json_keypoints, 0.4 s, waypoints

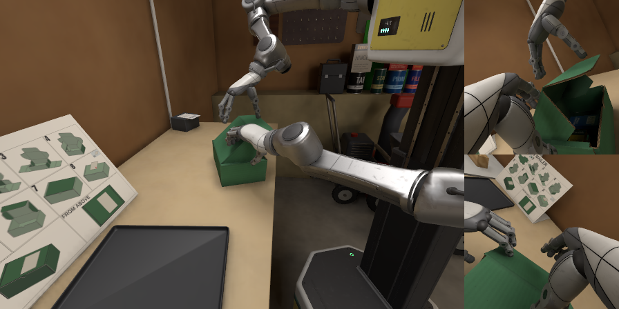R 484 -207 1048, 0 4 -100, 100 6 0, 104, tips 9 -10 133, 25 112 135, 6 113 135, -11 113 132. L 499 -101 971, 20 -58 -79, -52 62 -59, 75, tips 11 -5 134, 25 -97 136, 6 -96 135, -11 -97 131. Camera 636 527 1263, -14 -89 -43, -98 17 -4
{"right": {"points": [484.5, -211.0, 1167.5, 422.8, -210.6, 1047.4, 546.2, -202.7, 1047.7], "thumb": [8.8, -10.0, 132.9], "index": [24.7, 112.2, 134.9], "middle": [6.4, 112.7, 135.2], "ring": [-11.3, 113.2, 131.8]}, "left": {"points": [474.8, -31.2, 1065.6, 474.5, -72.0, 943.1, 523.4, -130.8, 999.4], "thumb": [11.2, -5.3, 133.9], "index": [25.4, -96.6, 135.6], "middle": [6.2, -96.4, 135.2], "ring": [-11.5, -96.8, 130.9]}}

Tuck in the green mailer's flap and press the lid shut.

{"right": {"points": [487.6, -184.1, 1156.1, 421.9, -184.7, 1038.2, 545.6, -182.7, 1034.2], "thumb": [9.2, -10.0, 132.7], "index": [24.7, 112.1, 134.4], "middle": [6.4, 112.9, 135.2], "ring": [-11.3, 112.4, 131.7]}, "left": {"points": [474.8, -31.9, 1065.0, 474.8, -72.7, 942.9, 522.9, -130.8, 998.0], "thumb": [11.3, -5.1, 133.9], "index": [24.5, -92.7, 135.7], "middle": [6.1, -96.6, 135.2], "ring": [-11.5, -97.0, 130.9]}}
